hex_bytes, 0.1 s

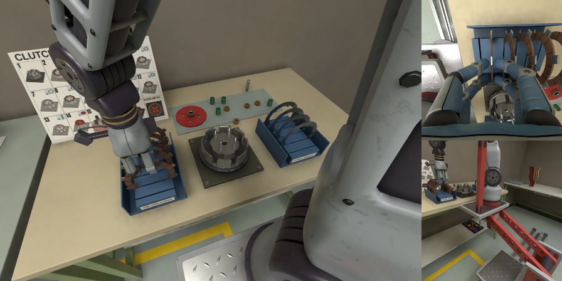R -160 375 247, 0 100 0, -32 0 95, 7, tips 19 -11 146, 18 11 147, -18 11 147, -18 -11 147. Base. Head -19 49. Camera 1373, 0 76 65, 100 0 0

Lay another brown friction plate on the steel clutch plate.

800800800800800800FFB8008208008007DD7FF8007DD7FF800821800800800800800800
